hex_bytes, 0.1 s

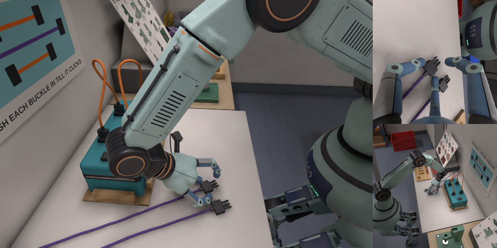R 50 475 373, 64 72 28, 67 -35 -65, 47, tips 0 -30 146, 28 16 146, -27 16 147. Base. Camera 499, 0 61 80, 100 0 0

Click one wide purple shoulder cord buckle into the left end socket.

800800800800800800D188008107F8800800800800800800800800800
